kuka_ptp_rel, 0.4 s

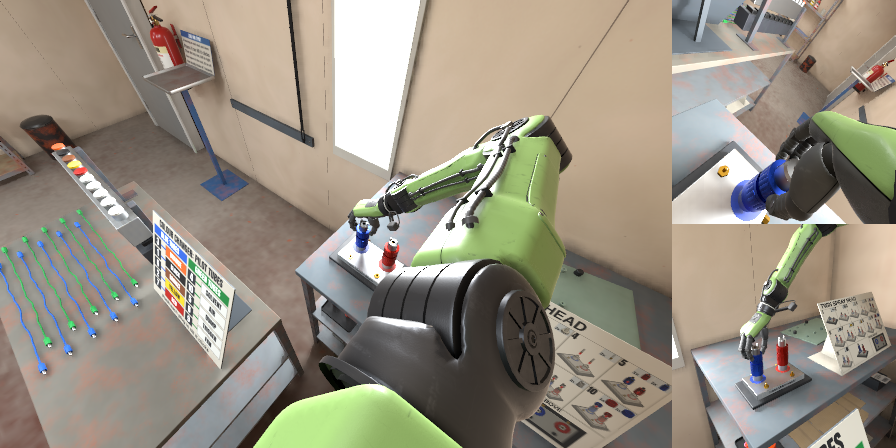R joints -52 88 87 6 79, 353 -533 976, 2 -5 -100, 99 15 1, 38, tips 15 20 124, 24 73 125, 7 74 125, -10 41 61. Torso joints 882. Base. Head -52 50. Camera 97 -60 1633, 40 -51 -77, -79 -61 0

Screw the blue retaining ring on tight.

PTP_REL {A1 -0.87, A2 0.75, A3 2.80, A4 -8.00, A5 12.25}
GRIP(23.4)
SET_ring({ring_x 0.0, ring_y 0.0, ring_z -2.8})
SET_torso({t1 1.4})
